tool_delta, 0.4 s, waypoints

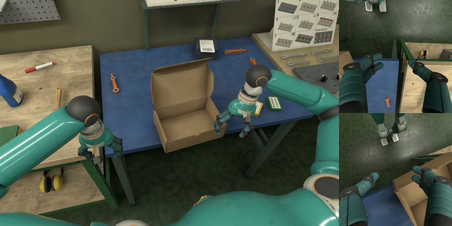R 240 647 434, -15 96 -22, -99 -14 8, 73, tips 0 -46 145, 12 44 146, -12 45 147. L -192 616 321, -2 100 6, -98 -1 -22, 56, tips 0 37 145, 12 -36 146, -12 -35 146. Base. Camera 1608, 2 78 63, 100 -3 0

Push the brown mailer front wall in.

R526556557512467459501t500500500i500500500m500500500 L500500500500500500499t500500500i500500500m500499501 B500500500
